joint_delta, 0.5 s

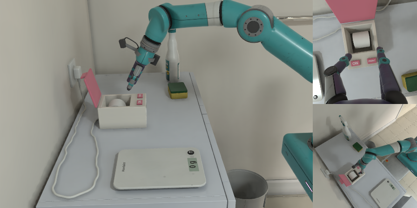R joints 24 48 48 -10 66 51, 629 -222 936, 46 -8 -88, -10 -99 3, 56, tips 0 -36 123, 10 33 132, -10 36 132. Torso joints 450. Camera 549 817 1320, 0 -91 -41, -100 1 -3

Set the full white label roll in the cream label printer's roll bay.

R508405599486491501499t500501499i500502501m500500500
